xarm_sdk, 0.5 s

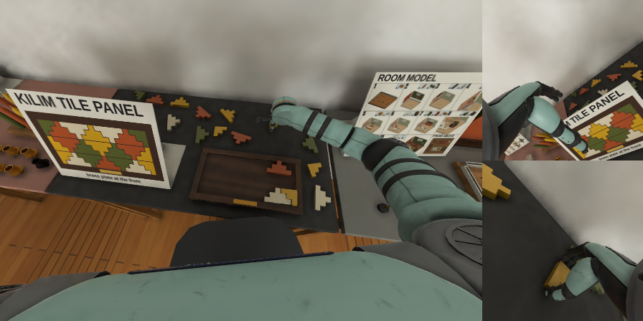R 582 -187 14, 0 0 -100, 98 -21 0, 48, tips 13 8 104, 18 68 105, 3 69 105. L 401 367 459, 0 0 -100, -100 0 0, 81, tips 13 10 103, 18 -89 104, 3 -90 105. Base. Head -5 56. Camera 116 -5 569, 47 -5 -88, -8 -100 1
right.set_servo_cartesian([581.7, -186.8, 13.7, 179.8, 0.2, 77.9])
right.set_gripper_position(509)
right.move_thumb(12.7, 7.9, 104.3)
right.move_index(17.7, 68.5, 105.1)
right.move_middle(3.3, 69.0, 105.3)
left.set_servo_cartesian([400.9, 367.1, 458.7, -179.9, -0.1, -89.9])
left.set_gripper_position(850)
left.move_thumb(12.7, 10.4, 103.3)
left.move_index(17.8, -89.1, 104.2)
left.move_middle(3.4, -89.6, 105.2)
base.move(0.0, 0.0, 0.0)
head.move(-4.8, 55.9)

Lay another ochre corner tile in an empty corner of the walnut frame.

right.set_servo_cartesian([555.5, -157.1, 56.3, 179.8, 0.1, 77.9])
right.set_gripper_position(342)
right.move_thumb(15.4, 44.0, 95.2)
right.move_index(17.6, 46.6, 101.1)
right.move_middle(3.3, 57.3, 103.1)
left.set_servo_cartesian([401.1, 366.8, 458.8, -179.9, -0.1, -89.9])
